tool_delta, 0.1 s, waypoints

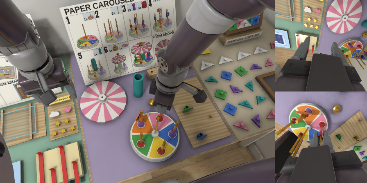R 77 546 273, -2 100 -4, 32 4 95, 16. L -218 459 260, 0 100 0, 95 0 31, 66. Base. Camera 1469, 0 86 52, 100 0 0

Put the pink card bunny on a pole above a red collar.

R500500506499499500494 L500501500 B500500500
